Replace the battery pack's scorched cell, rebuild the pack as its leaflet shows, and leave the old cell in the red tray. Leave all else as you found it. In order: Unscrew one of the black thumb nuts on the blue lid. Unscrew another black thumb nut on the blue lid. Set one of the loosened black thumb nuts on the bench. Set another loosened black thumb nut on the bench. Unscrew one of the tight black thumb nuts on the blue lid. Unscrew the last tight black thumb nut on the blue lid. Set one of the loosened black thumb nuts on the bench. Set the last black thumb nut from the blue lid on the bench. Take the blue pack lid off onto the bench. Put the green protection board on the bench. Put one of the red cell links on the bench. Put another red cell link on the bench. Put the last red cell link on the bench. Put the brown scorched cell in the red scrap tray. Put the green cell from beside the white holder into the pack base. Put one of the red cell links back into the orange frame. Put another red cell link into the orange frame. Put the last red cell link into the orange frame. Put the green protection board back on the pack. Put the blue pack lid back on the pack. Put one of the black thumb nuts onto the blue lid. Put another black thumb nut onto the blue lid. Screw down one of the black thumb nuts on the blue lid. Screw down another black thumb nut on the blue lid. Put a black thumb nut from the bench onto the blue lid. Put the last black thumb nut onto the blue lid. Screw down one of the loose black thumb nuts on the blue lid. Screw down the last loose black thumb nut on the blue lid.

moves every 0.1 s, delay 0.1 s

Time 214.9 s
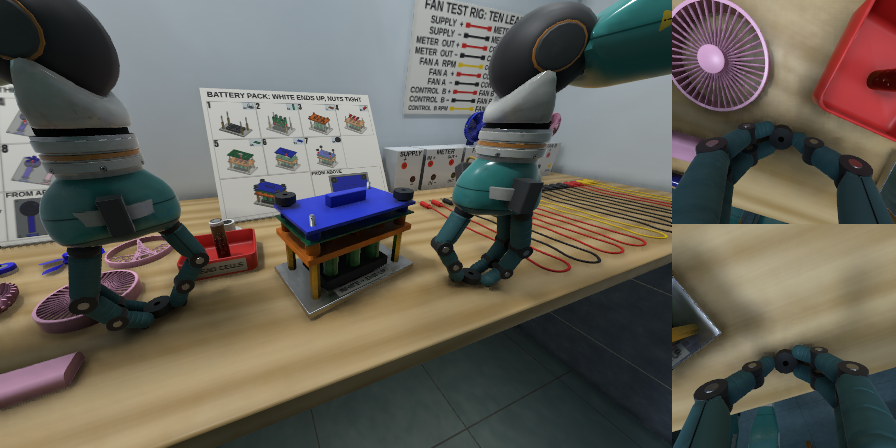C525 R547545311500600500600500505018t500481645i512517646m488517646e615471284 L452546298500600500576500565016t500516644i512482646m488484645e385477266 E494525

Rt500508497i500493498m500495498
Rt500512496i500491497m500493497 Lm500503499
Rm500493498 Lt500493498i500508498m500504499
R500498500 L500499500
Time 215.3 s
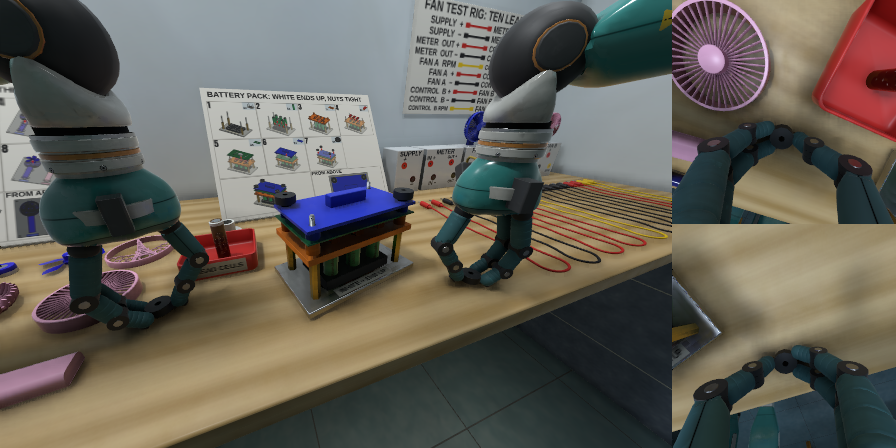C525 R547545311500600500600500505017t500482645i512516646m488516646e615471284 L452546298500600500576500565017t500517645i512482646m488484646e385477266 E494525

R501488500 L501489500
R501475500500499500500 L502477500500497500500
R499462500500495500500m500492497 L509468499500487500500
R495454501500490500500e498476502 L517464499500474500500e510483512
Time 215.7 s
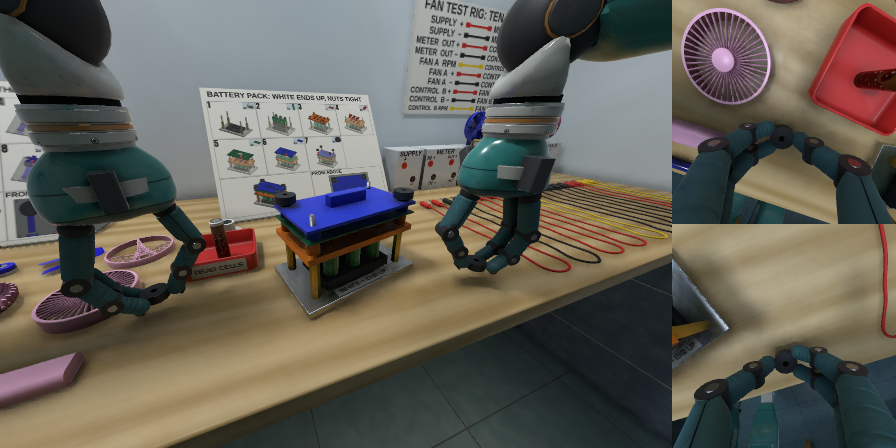C525 R547535311500600500600500508017t500482645i512516646m488517646e615466283 L454537298500600500570500571017t500517645i512482647m488484646e385473267 E494525

R490450506500480500500e492475506 L526462500500462500500e518483519
R485450510499470500500 L531462502499455500500t500491497i500508497m500505498e523485522
R481461513499460500500 L532464504499451500500t500490496i500509497m500506498
R478474516500452500500 L532467505500449500500t500489496i500510497m500507498
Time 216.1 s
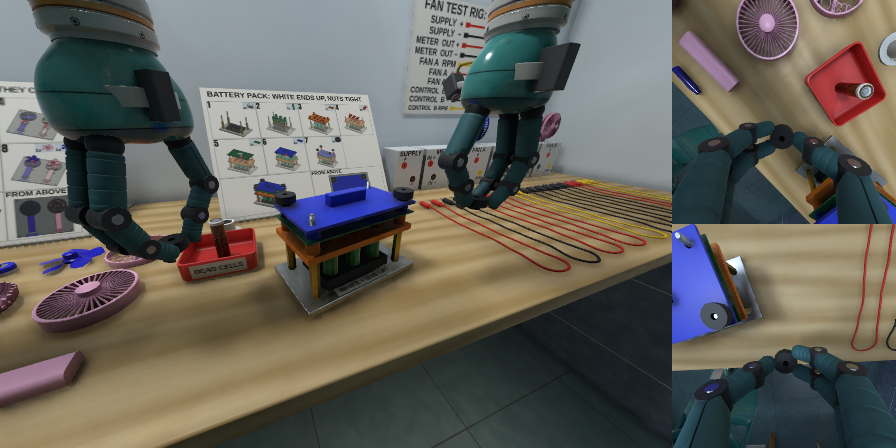C525 R541515315500600500588500548017t500482645i512516646m488516646e610457287 L466521298500600500515500599016t500517645i512482647m488484646e394466276 E494525

R477487517500448499500 L533476504500450500500
R476493518500447500500 L534483504500449500500
R476499518500447500500 L534490504500449500500i500511496
R476501518501447500500e475503514 L533494503500450500500
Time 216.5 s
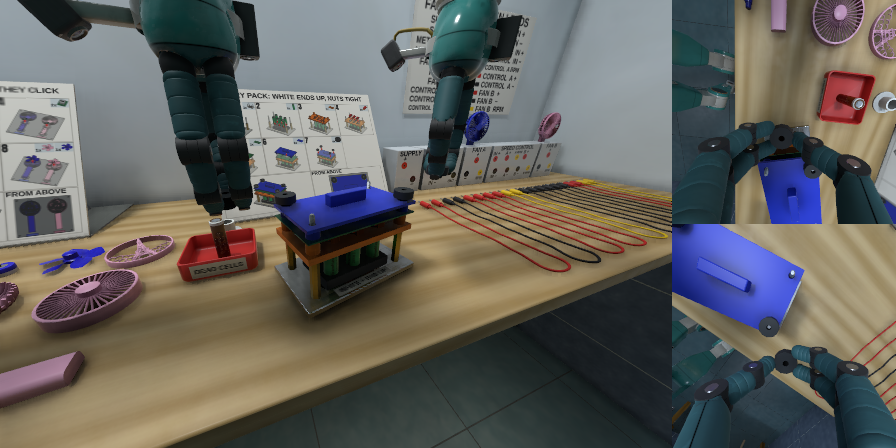C525 R531511322500600500529500596017t500482645i512516646m488516646e599459295 L480513300500600500444500583016t500516645i512482647m488484646e408462284 E494525

R476502517501448500500e475502512 L533499502500450500500
R476501517500447500500e475503511 L532501503500451500500
R477501517500447500500e475503510 L526504503500461499500
R479504517500449500500 L517507502500473499500
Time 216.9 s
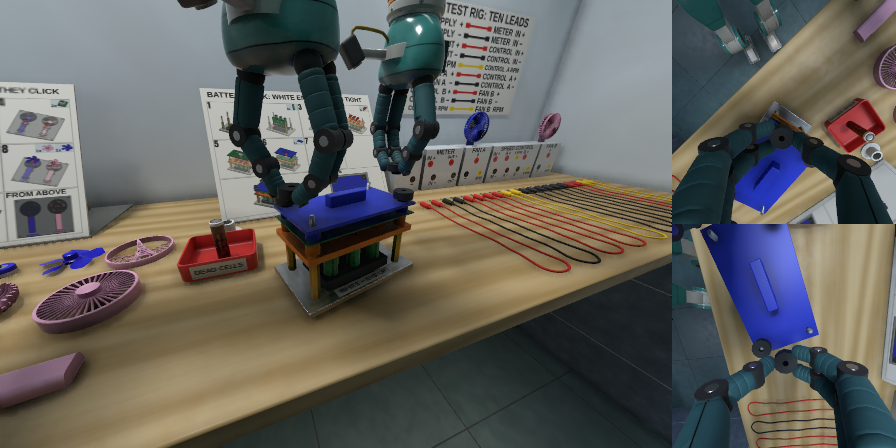C525 R520512330500600500453500588017t500482645i512516646m488516646e588460300 L493513301500600499404500529016t500516645i512482646m488484646e420462289 E494525

R481504514501457500500 L508504501501486500500
R485505510501467500500 L503501501501495500500t500492497i500509497m500505498
R492504505500481500500 Lt500493498i500508498m500503499
hold
